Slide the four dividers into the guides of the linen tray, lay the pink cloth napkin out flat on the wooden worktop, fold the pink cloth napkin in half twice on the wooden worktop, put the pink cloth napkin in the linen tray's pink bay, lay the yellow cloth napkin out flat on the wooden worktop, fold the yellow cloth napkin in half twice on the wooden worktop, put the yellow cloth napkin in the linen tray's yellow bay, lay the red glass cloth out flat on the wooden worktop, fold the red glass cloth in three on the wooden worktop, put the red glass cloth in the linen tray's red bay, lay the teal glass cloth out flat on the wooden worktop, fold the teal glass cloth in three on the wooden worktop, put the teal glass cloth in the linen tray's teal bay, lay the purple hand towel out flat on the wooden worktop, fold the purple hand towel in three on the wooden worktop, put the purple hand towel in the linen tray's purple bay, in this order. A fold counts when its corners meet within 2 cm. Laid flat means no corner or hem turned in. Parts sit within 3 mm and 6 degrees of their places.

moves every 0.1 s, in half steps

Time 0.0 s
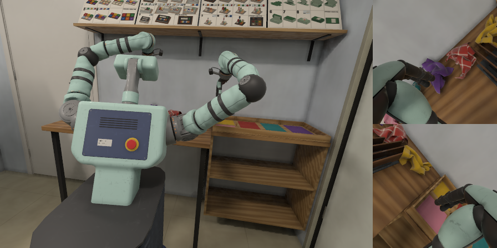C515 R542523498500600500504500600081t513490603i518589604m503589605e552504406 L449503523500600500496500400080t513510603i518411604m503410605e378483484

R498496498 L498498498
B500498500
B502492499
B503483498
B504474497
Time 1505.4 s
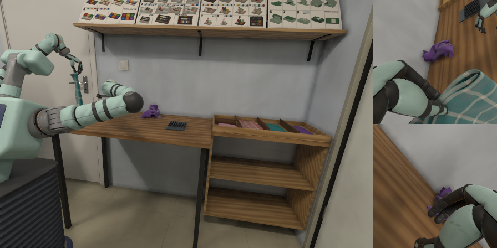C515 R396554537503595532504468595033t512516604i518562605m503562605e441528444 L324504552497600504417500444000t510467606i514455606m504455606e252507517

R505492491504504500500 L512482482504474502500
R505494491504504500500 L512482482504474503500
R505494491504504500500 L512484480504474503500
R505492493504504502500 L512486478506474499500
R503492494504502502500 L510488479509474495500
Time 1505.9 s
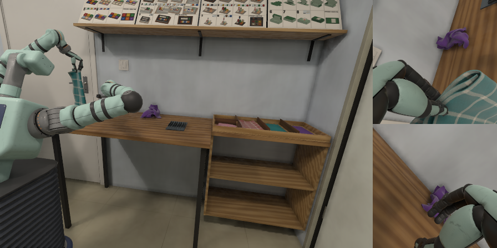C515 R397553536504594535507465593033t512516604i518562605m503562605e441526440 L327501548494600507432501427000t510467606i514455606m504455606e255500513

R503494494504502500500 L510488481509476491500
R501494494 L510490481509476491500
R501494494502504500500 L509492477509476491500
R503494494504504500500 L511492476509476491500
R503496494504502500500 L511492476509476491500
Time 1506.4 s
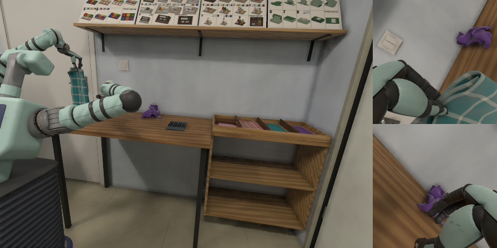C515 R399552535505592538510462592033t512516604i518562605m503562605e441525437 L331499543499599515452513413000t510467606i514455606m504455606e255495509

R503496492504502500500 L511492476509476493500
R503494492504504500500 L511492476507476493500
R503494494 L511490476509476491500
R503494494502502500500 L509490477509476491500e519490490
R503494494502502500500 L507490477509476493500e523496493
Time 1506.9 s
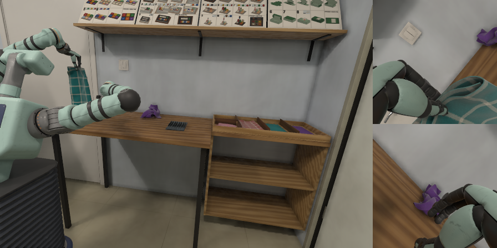C515 R400552533506591541512459590033t512516604i518562605m503562605e440524434 L335497536503597524476524406000t510467606i514455606m504455606e258490504

R501496494502502500500 L508494481507480493500e522498495
R499496494502502500500 L506496485505486495500e518500496
R500494496 Le512500499
L498496496
hold
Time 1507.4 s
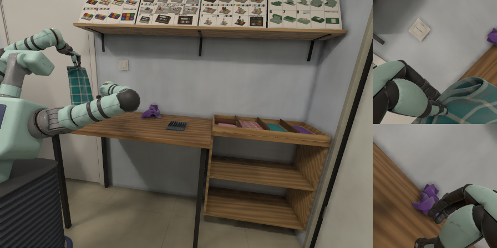C515 R401551532506591541513458590033t512516604i518562605m503562605e440524433 L337497534503596527485528405000t510467606i514455606m504455606e262488502

L496496497500498500500
hold
hold
L498498498
hold
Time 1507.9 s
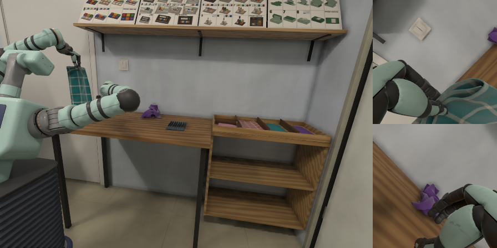C515 R401551532506591541513458590033t512516604i518562605m503562605e440524433 L337497534503596527486528405000t510467606i514455606m504455606e262488501

R496496498
hold
hold
hold
hold
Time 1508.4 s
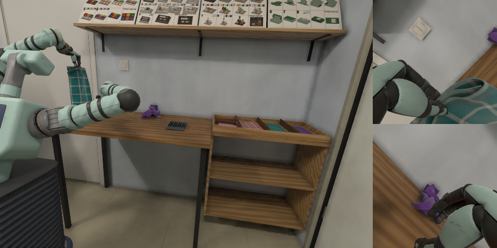C515 R401551532506591541513458590033t512516604i518562605m503562605e440524433 L337497534503596527486528405000t510467606i514455606m504455606e262488502

L496498498
hold
hold
hold
hold
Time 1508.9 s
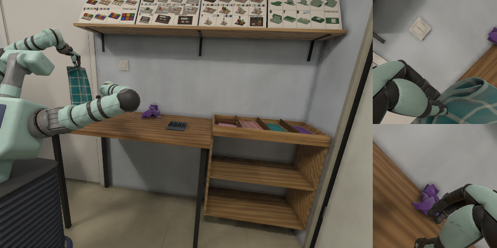C515 R401551532506591541513458590033t512516604i518562605m503562605e440524433 L336497534503596527486528405000t510467606i514455606m504455606e262488502

hold
hold
hold
hold
hold
hold
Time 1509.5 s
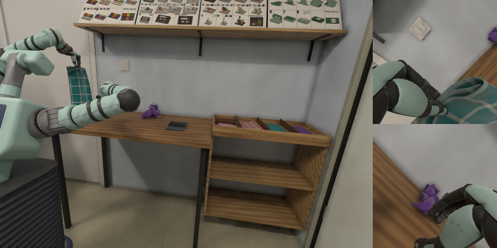C515 R401551532506591541513458590033t512516604i518562605m503562605e440524433 L336497534503596527486528405000t510467606i514455606m504455606e262488502

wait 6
B500499500
B500496500
B499491500
B498485500
B498480500
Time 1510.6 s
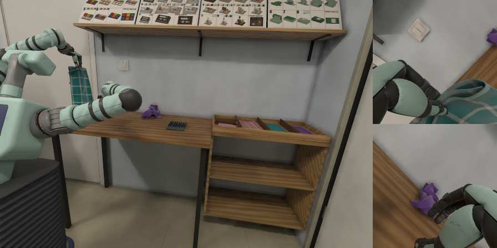C515 R404551532506591541513458590033t512516604i518562605m503562605e444524432 L339497534503596527486527405000t510467606i514455606m504455606e265488501

B498475500
B498470500
B497465500
B496460500
B496455500
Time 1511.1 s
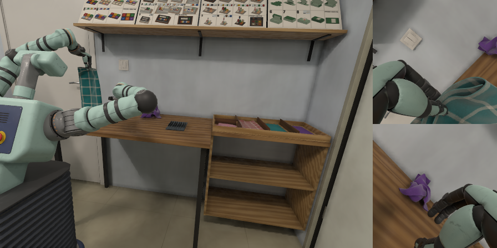C515 R419551528506591541513458590033t512516604i518562605m503562605e461524428 L355497530503596527486527405000t510467606i514455606m504455606e283488497

L501496494 B496451500
B496447500
B495444500
B495440500
B495438500
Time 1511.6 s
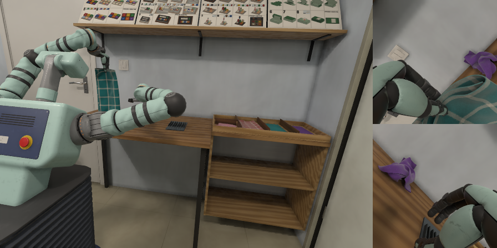C515 R447552522506591541513458590033t512516604i518562605m503562605e490524421 L383497523503596527486527405000t510467606i514455606m504455606e312488490

B494435500
B494432499
B494430499
B494429500
B494429500
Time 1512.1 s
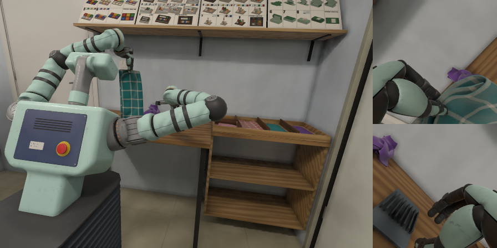C515 R488551512506591541513458590033t512516604i518562605m503562605e527524413 L424497514503596527486528405000t510467606i514455606m504455606e349488481

R496496498 B494428500
B493427500
B493427500
B494428500
B494429500
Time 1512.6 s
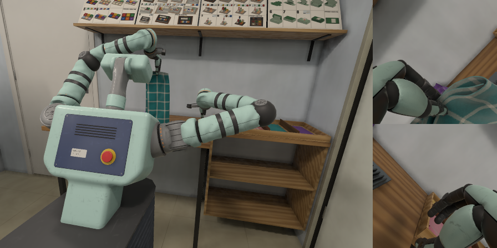C515 R523551503506591541513458590033t512516604i518562605m503562605e566524404 L459497505503596527486528405000t510467606i514455606m504455606e388488472

B494430500
B494432500
B494435500
B495437500
B495440500
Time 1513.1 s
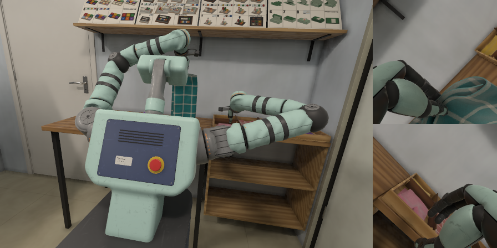C515 R563551494506591541513458590033t512516604i518562605m503562605e603524395 L499497496503596528486528405000t510467606i514455606m504455606e424488463

B495443500
B495446500
B496451500
B496455499
B496459499
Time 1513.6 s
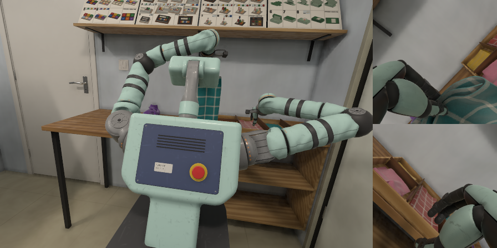C515 R591551487506591541513458590033t512516604i518562605m503562605e631524388 L527497489503596527486528405000t510467606i514455606m504455606e452488457

B497464500
B498469500
B498474500
B498479500
B498484500
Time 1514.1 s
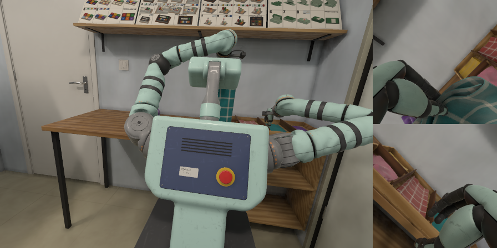C515 R607552484506591541513458590033t512516604i518562605m503562605e647524385 L543497486503596527486527405000t510467606i514455606m504455606e468488453

B499490500
B500495500
hold
hold
hold
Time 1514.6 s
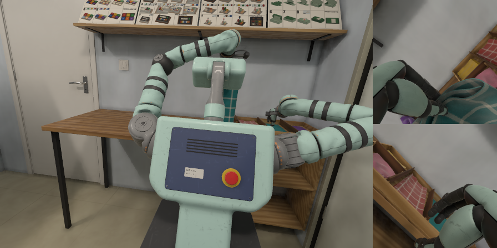C515 R610551483506591541513458590033t512516604i518562605m503562605e650524384 L546497485503596527486527405000t510467606i514455606m504455606e471488453

hold
hold
hold
hold
hold
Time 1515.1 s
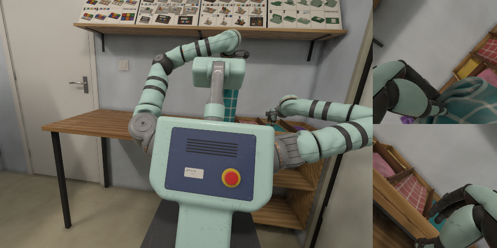C515 R610551483506591541513458590033t512516604i518562605m503562605e650524384 L546497485503596527486528405000t510467606i514455606m504455606e471488452

R498498498
R494506501498498502500
R486520504493496505500
R479538509487494510500
R469558512484490514500
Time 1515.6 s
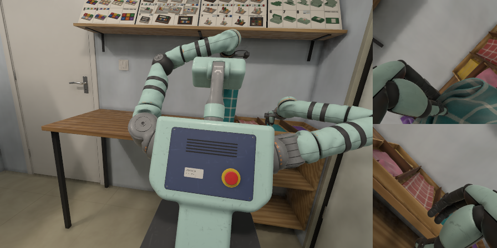C515 R607557484501593536512464592033t512516604i518562605m503562605e650526387 L546497485503596527486528405000t510467606i514455606m504455606e471488452

R463576510478488519500
R455590507475488523500e508546553
R448604500471488530500e509564555
R443618493468490536500e510578551
R438624483465492543500e505594544
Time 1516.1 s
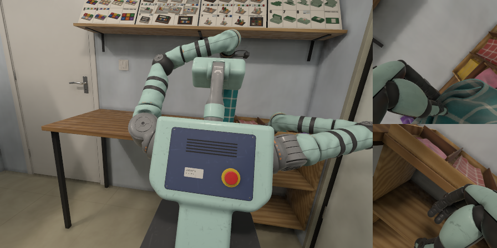C515 R594585485474596511507491599033t513516604i518562605m503562605e652539400 L546497485503596527486528405000t510467606i514455606m504455606e471488452

R434632470462496549500e502612530
R434634458460502555500e497626510
R437632447461510557500e490636487
R442628438461518559500e481640462
R449620430459528561500e470638435
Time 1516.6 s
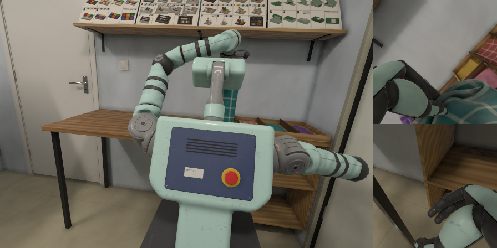C515 R577618474433572483506528596033t513516604i518562605m503562605e651573399 L546497485503596527486527405000t510467606i514455606m504455606e471488452

R460616422459536561500e459632408
R472612417461546557500e448616385
R485608411460554553500e436596367
R500604403459560547500e424574354
R511600394458564539500e414546351
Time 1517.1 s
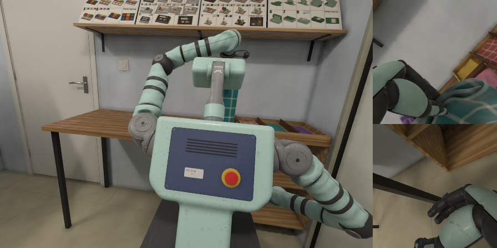C515 R569651450402516507516570569033t513516604i518562605m503562605e635602366 L546497485503596527486527405000t510467606i514455606m504455606e471488452

R520598383459566531500e408522354
R529592374461568525500e403498361
R532582365462566517500e402480373
R531570359463562510500e406466388
R529558357464558506500e412458408
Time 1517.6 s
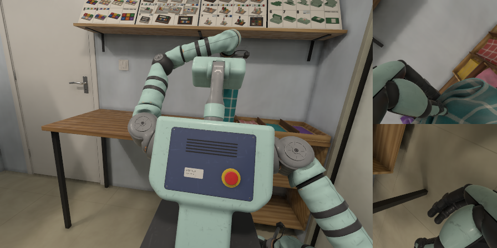C515 R576673420418507558527592528033t513516604i518562605m503562605e608600329 L546497485503596527486528405000t510467606i514455606m504455606e471488453

R528546362466552504500e418452425
R521532375470544500500e429454442
R515522389474538499500e442458457
R511514410480530498500e458466469
R506508435486520498500
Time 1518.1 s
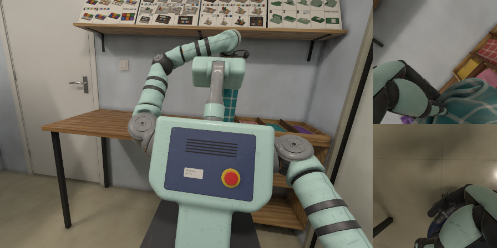C515 R584684386450526583529595488033t513516604i518562605m503562605e589588313 L546497485503596527486528405000t510467606i514455606m504455606e471489453

R503504459492512497500
R502498484
R500498496500500500500
hold
hold
hold
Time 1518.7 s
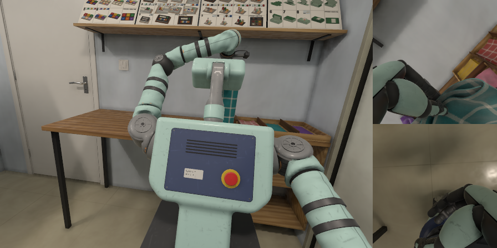C515 R585685379457531585529594481033t513516604i518562605m503562605e586586312 L546497485503596527486528405000t510467606i514455606m504455606e471489453

hold
hold
R502498500
hold
R500498498
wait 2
